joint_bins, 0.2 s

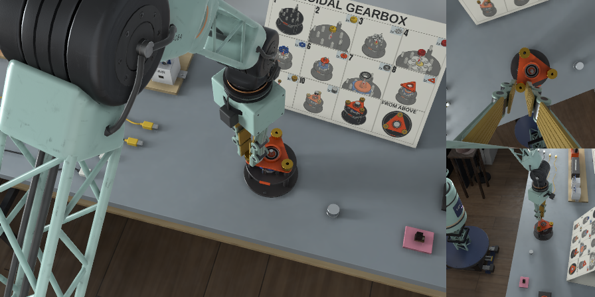R joints 11 39 105 0 36 -159, 771 -143 126, 0 0 -100, -52 -85 0, 24. Torso joints 165. Camera 158 -328 1204, 48 19 -86, 29 -96 -6

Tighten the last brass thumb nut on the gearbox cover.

128 128 128 128 128 189 18 128
